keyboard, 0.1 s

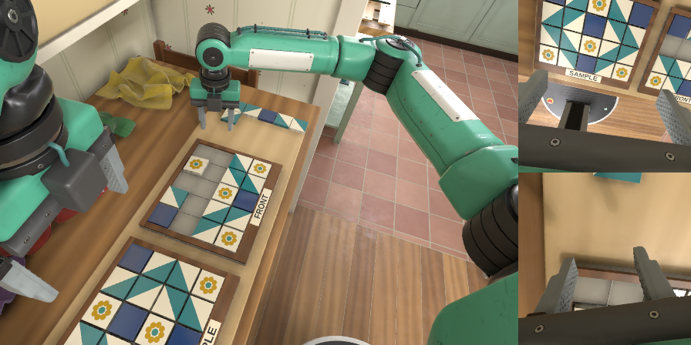R -59 529 570, 1 100 -1, 100 -1 1, 57. L -148 280 138, 0 100 0, 25 0 97, 110. Base. Camera 1435, 7 78 62, 100 -9 0

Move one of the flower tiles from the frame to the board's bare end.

R> a5 s14 q9
